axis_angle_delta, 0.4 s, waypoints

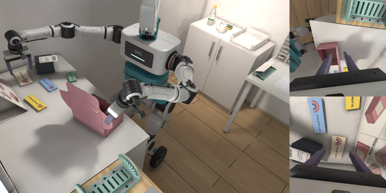R 564 -559 87, -7 -25 -97, 97 -24 0, 100. L 559 191 220, -5 -42 -91, 99 9 -9, 50. Base. Camera 1056 665 973, -63 -40 -67, -61 79 10

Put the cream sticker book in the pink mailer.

right position: -0.7 -2.7 -7.2; rotation: 0.03 0.13 0.99 0.3
left position: 0.0 0.0 0.0
base: 0.0 0.0 0.0
